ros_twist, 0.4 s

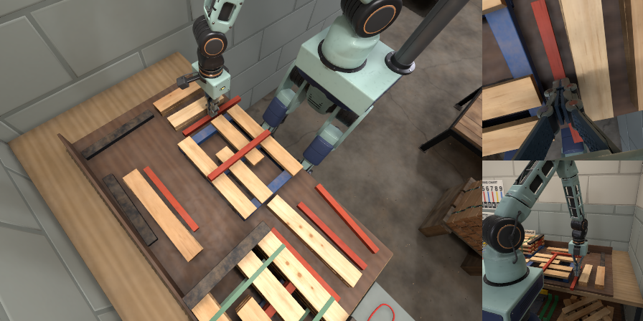R 383 -183 866, 0 0 -100, -2 -100 0, 0. Base. Camera 686 197 1535, -34 -25 -91, -73 68 8

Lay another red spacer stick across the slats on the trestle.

twist: {linear: {x: -0.058, y: 0.001, z: 0.003}, angular: {x: 0.00, y: 0.00, z: 0.00}}
gripper: {position: 0.000}
cmd_vel: {linear: {x: 0.000, y: 0.000}, angular: {z: 0.000}}
